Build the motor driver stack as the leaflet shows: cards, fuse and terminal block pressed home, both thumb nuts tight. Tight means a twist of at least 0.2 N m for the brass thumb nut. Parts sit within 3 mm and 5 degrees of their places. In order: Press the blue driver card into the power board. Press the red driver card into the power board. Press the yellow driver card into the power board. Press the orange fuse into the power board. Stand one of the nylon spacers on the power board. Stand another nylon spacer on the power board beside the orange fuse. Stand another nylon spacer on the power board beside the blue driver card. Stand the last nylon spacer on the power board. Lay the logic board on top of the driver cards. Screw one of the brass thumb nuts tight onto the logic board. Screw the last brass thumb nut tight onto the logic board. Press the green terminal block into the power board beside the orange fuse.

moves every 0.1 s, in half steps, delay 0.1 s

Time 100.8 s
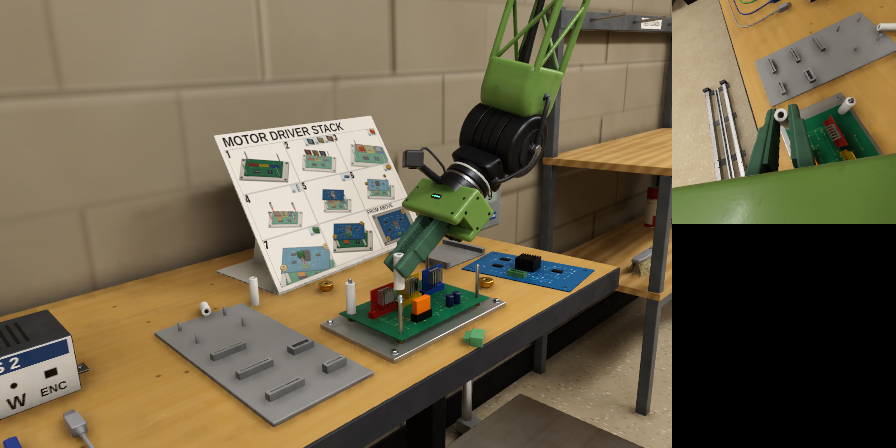C515 R513565416433564463452500588013e596417425

R500514500
R500514500
R500512500
R502508499
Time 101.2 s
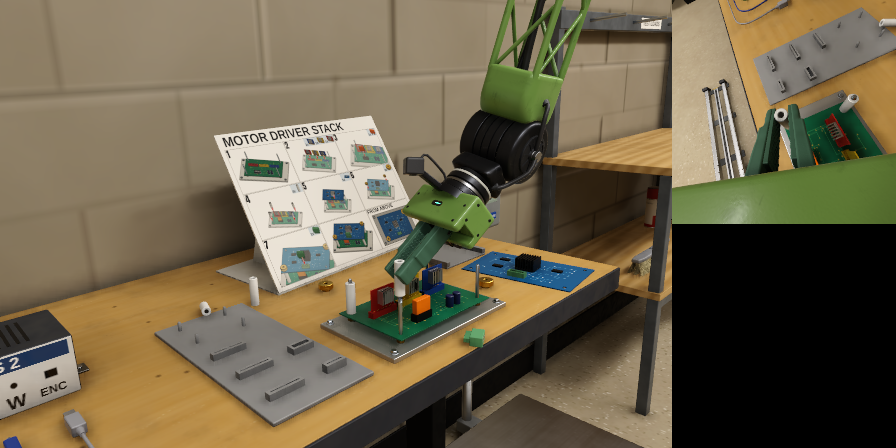C515 R513568416433564463452500588013e595419425

hold
hold
R500500500
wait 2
R500508500
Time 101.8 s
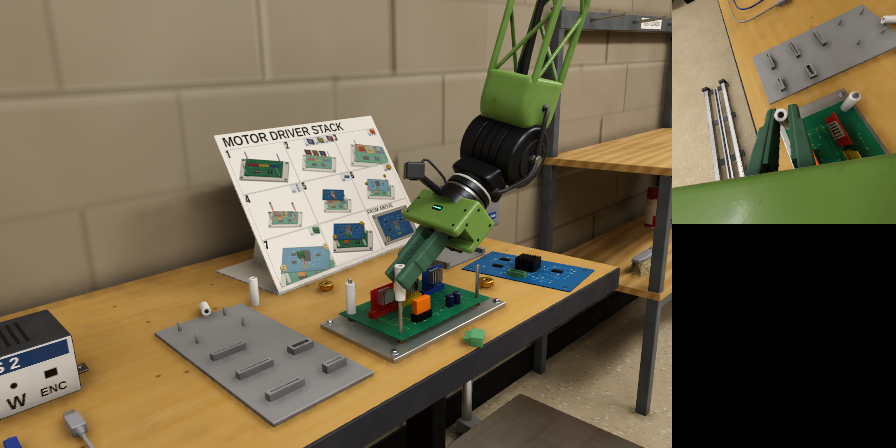C515 R513568416433564463452500588013e594420425

R500520500
R500534500
R500544500
R500546500
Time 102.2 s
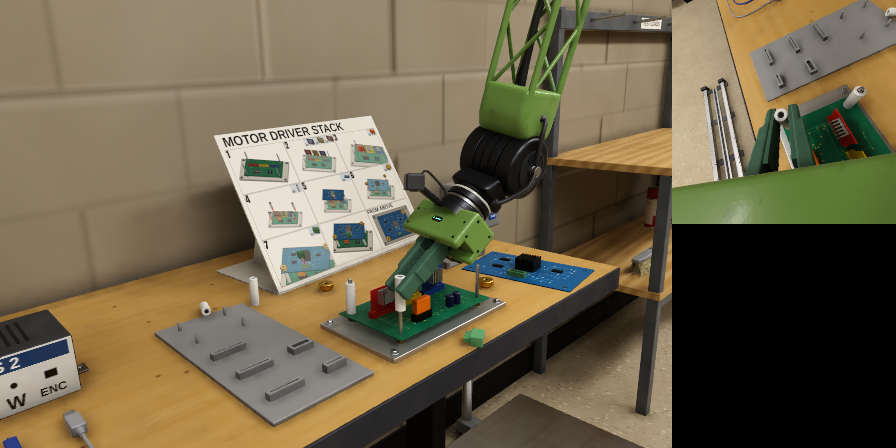C515 R513575416433564463452500588013e591425427

R500538500
R500526500
R500514500
hold
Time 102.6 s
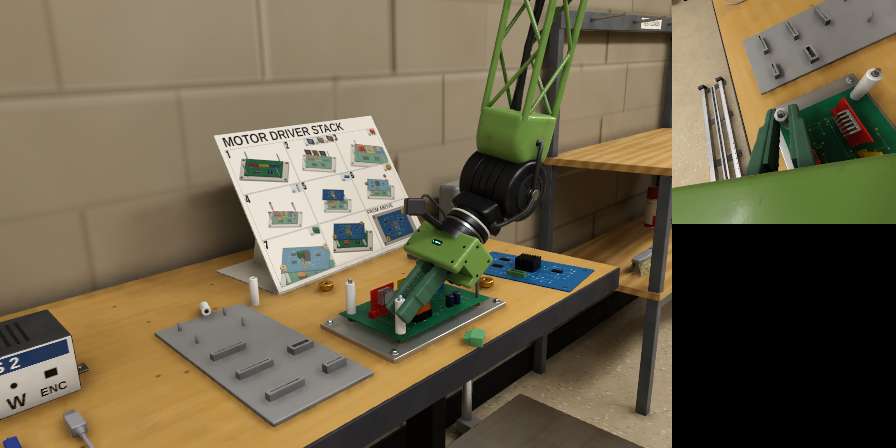C515 R513581416433564463452500588013e587429428

hold
R500502500
hold
R500502500500500500510
R500502500500500500508
hold
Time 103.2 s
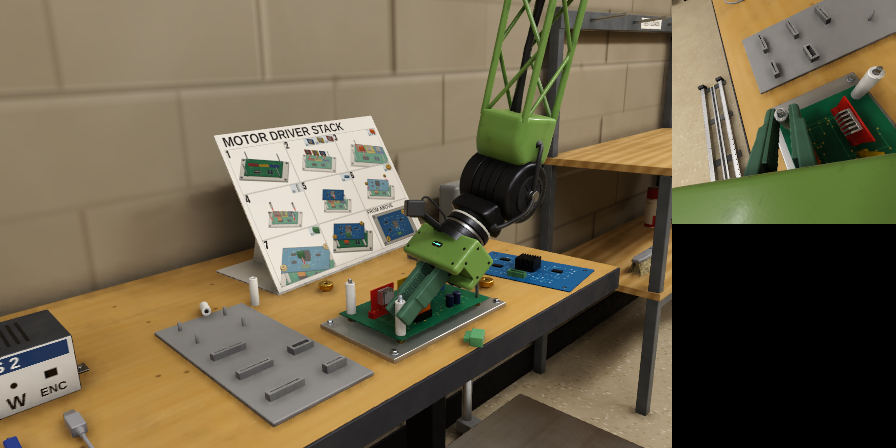C515 R513581416433564463452500588023e587430428

hold
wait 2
R504496502
R509490506
R516478508
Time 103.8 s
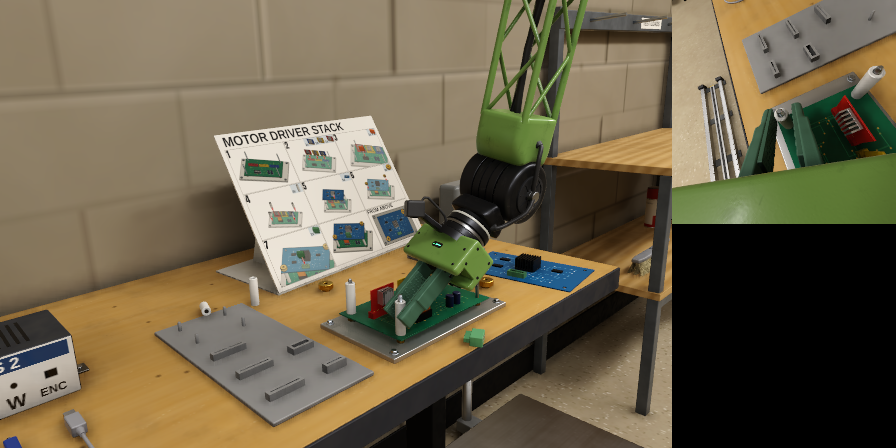C515 R514581416433564463452500588021e588429428

R518470512
R513458515500502500500
R501454522500504500500
R478458531500506500500
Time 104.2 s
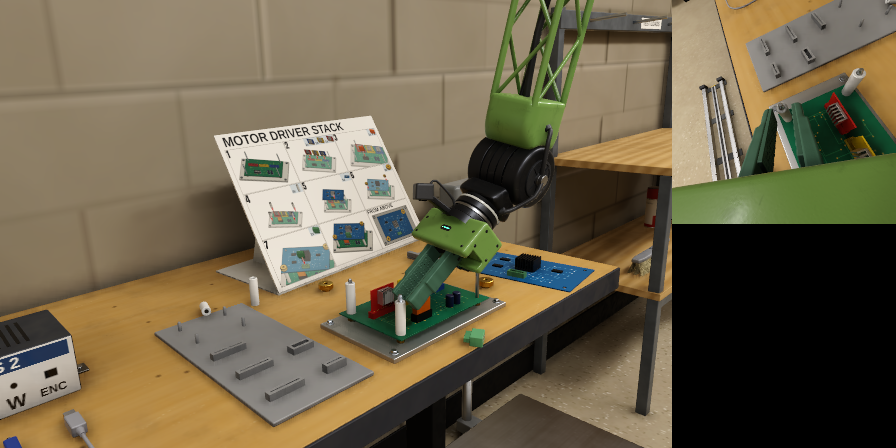C515 R517573419432564464453500588021e594422429

R452468544500510500503
R428484558498516501500
R415492567500520503500
R408500575500522503500
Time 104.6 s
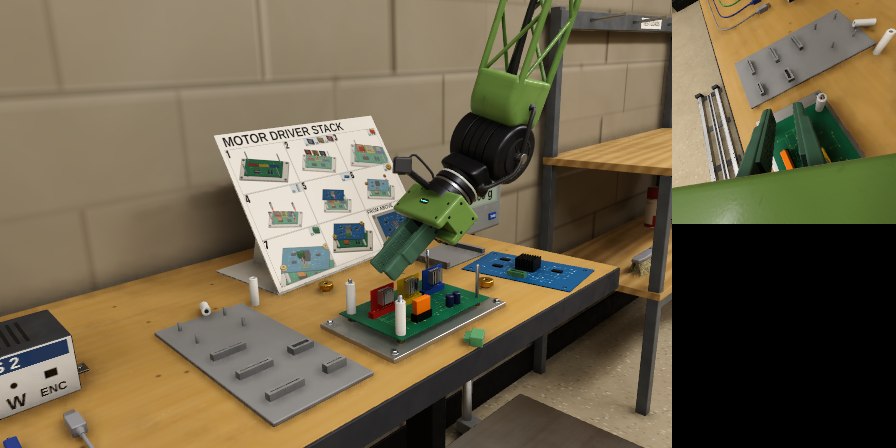C515 R505567429429563470461500592024e594423431

R405502577500524503503
R405500577501524504500
R405502577501522504500
R408502575500522503500
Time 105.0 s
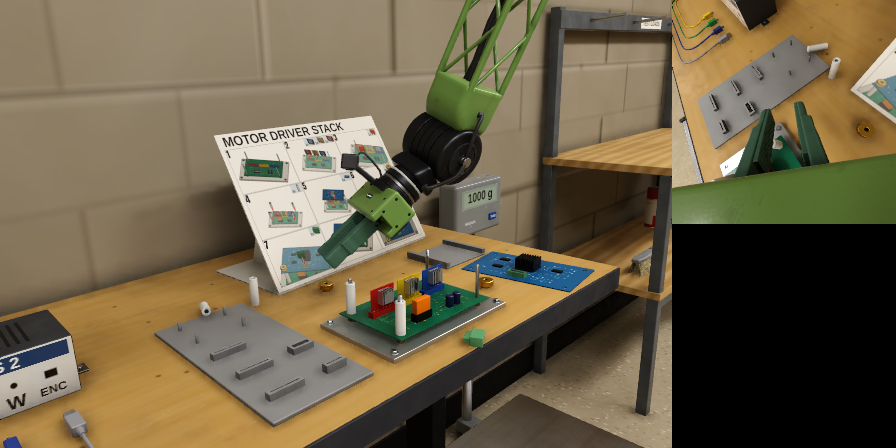C515 R485568445424562481476500597027e589431435

R414508569500522503500
R425514553501518504500
R437522540500512503500
R456526524501508502500
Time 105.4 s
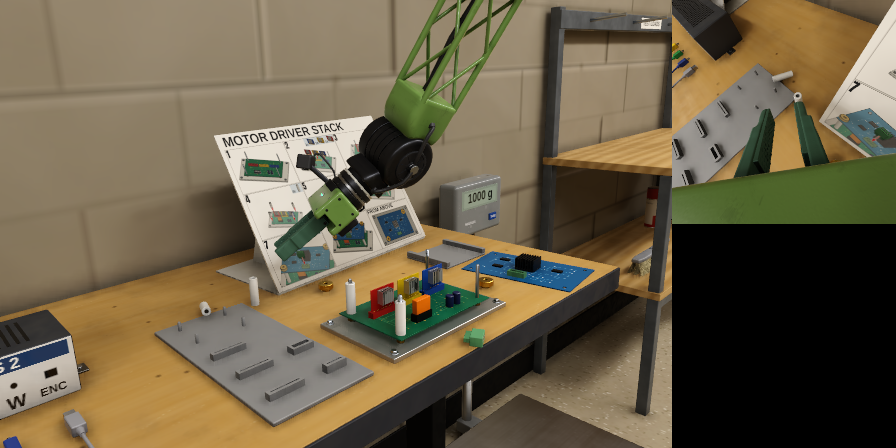C515 R468570458421561491489500599027e583441437

R471528511
R484524502
R491518501
R496508501
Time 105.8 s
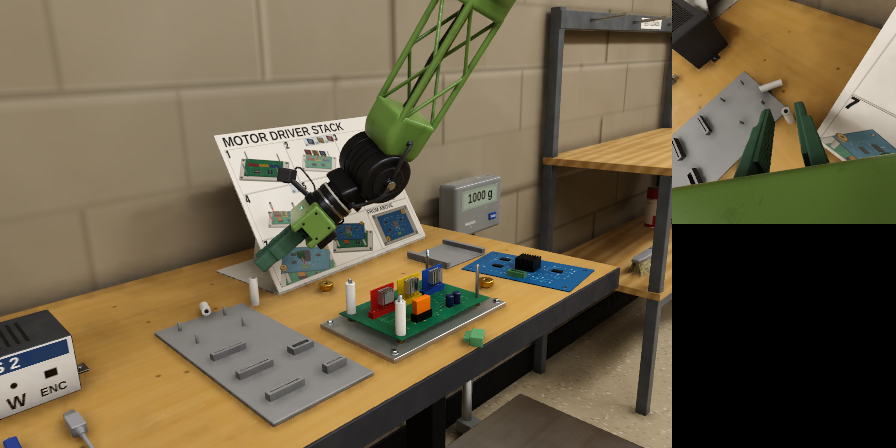C515 R463575460421561493491500600027e579447438

hold
hold
hold
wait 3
R497506500
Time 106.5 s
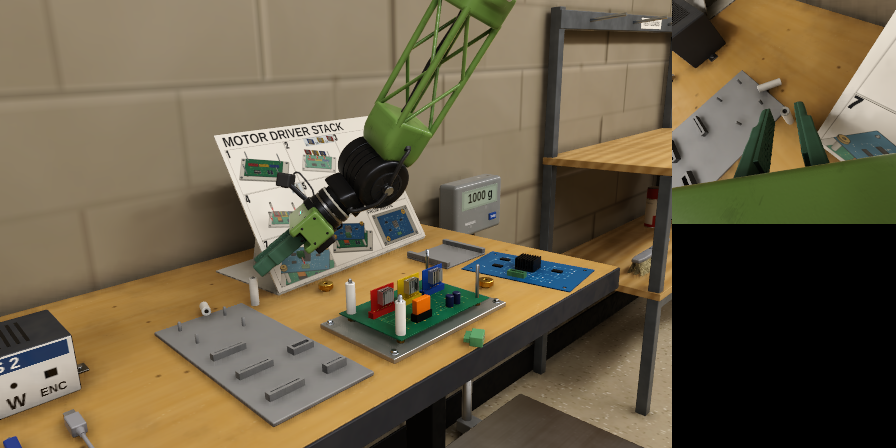C515 R462576460420560493491500600027e579447438

R493514500
R487528499
R483534497
R483536497
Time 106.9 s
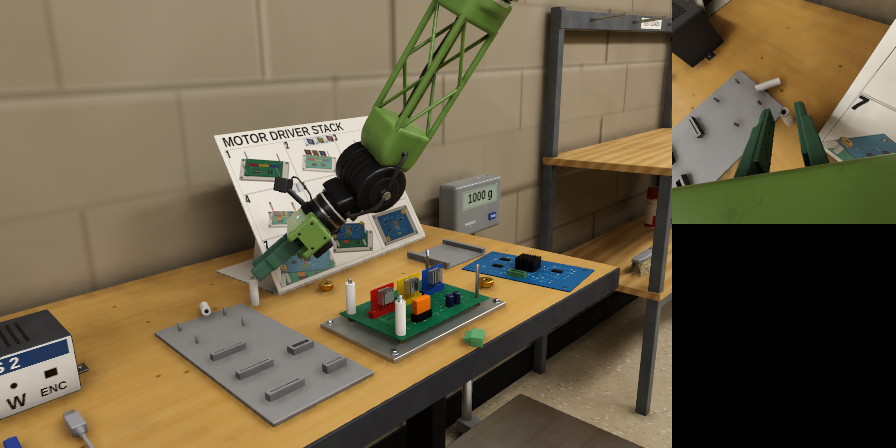C515 R460580460421560493491500600027e577452438

R486528498498502501500
R492520499
R494512499500500500500
R497504500
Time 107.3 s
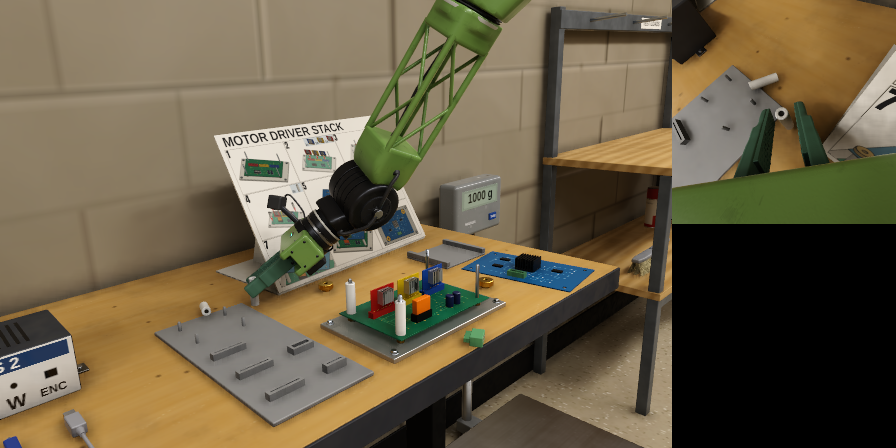C515 R458585460420560493492500600027e574456438

hold
R500500500500500500473
hold
hold
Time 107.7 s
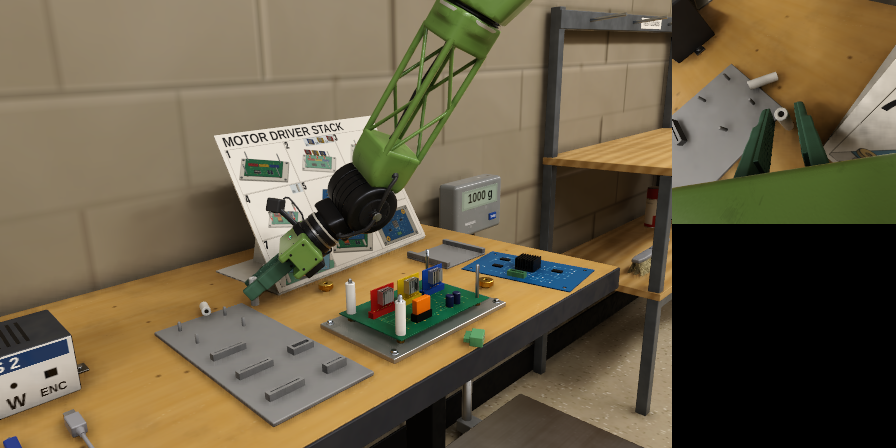C515 R457586460420560493492500600020e574456438

hold
hold
hold
R503494500
R507488500
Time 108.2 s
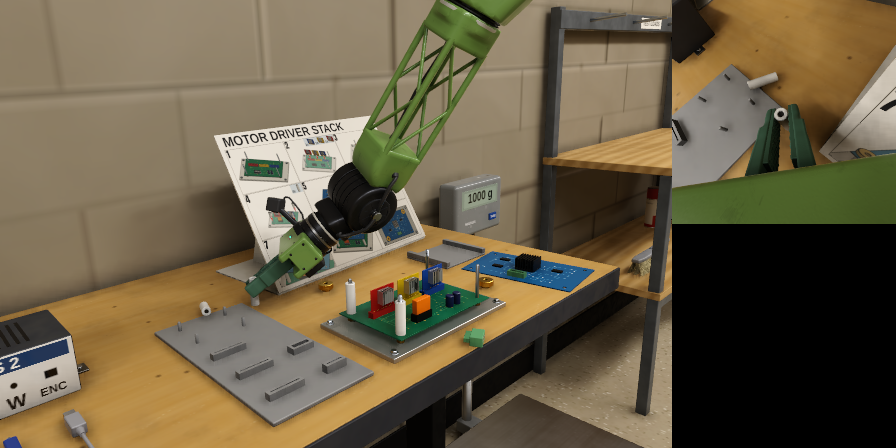C515 R457586460420560493492500600013e574456438

R523478501
R543472502
R570466505
R591464507
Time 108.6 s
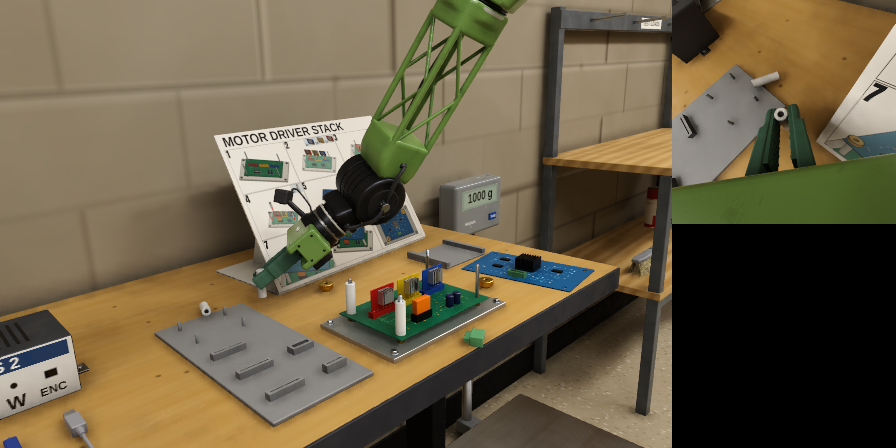C515 R464580460420560494492500600013e579448439

R603464508
R611466507
R615468507
R617468505
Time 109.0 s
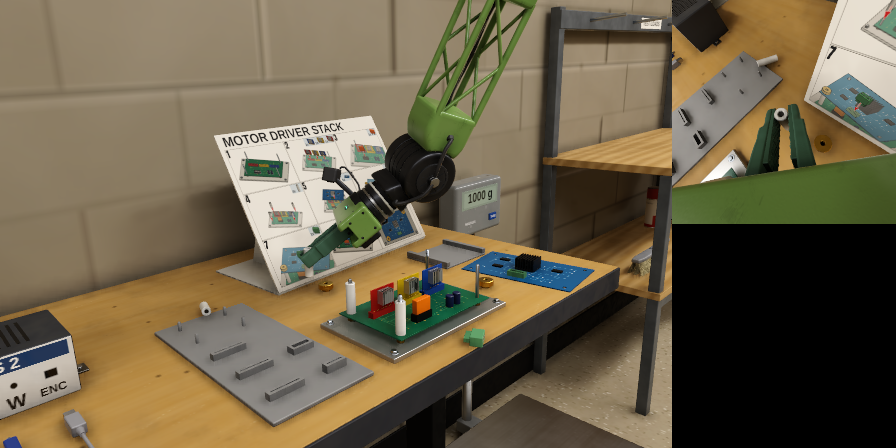C515 R486573462420560494492500600013e591433442

R617468505
R615468507
R611468507
R604472505
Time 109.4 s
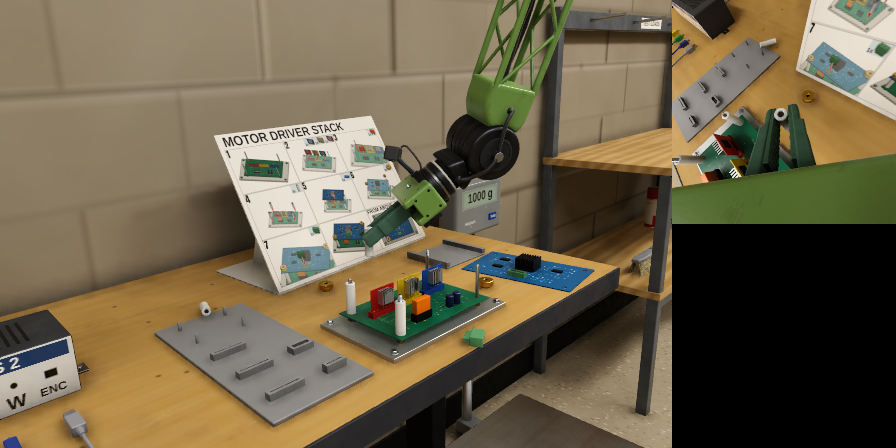C515 R511566463420560494492500600013e603420446

R586484503
R563492502
R536504502
R517508500
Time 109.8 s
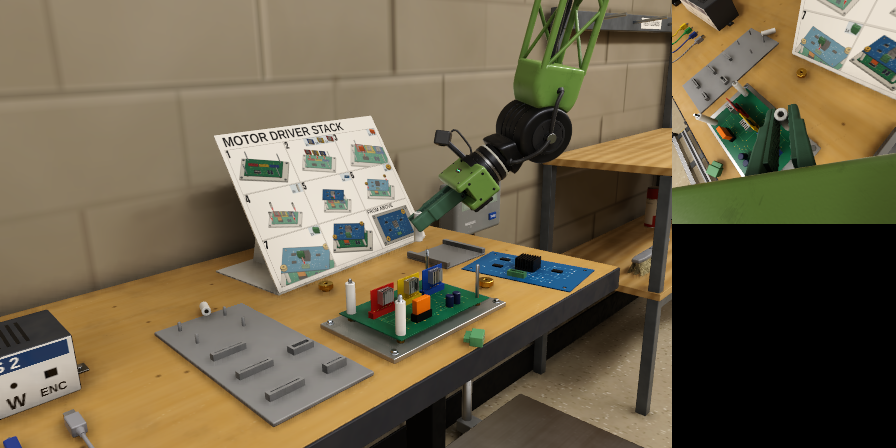C515 R527563464420560494492500600013e610415449

R504512499
R503508500
R500504500
R500502500
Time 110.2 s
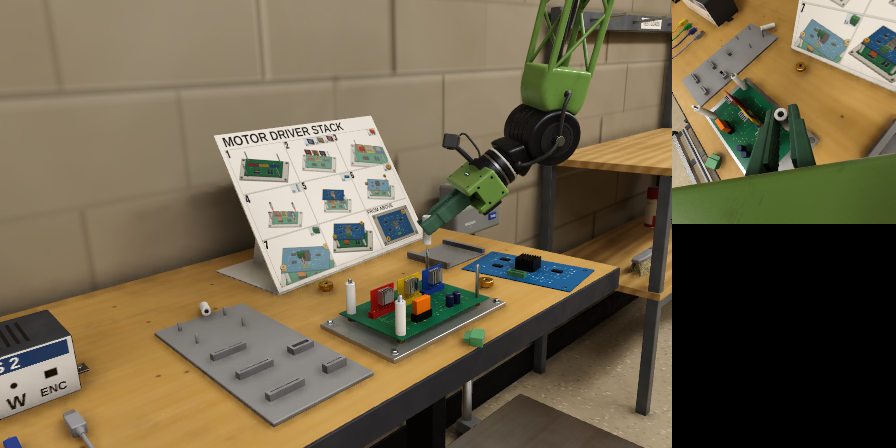C515 R529564464420560493492500600013e609416450

hold
hold
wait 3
R500506500
R500510500
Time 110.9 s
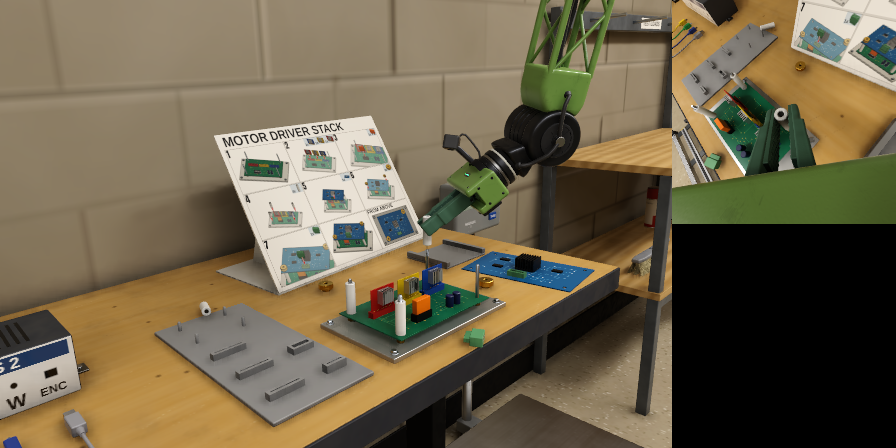C515 R529564464420560493492500600013e609417450

R500514500
R500514500
R499512498
R499508498
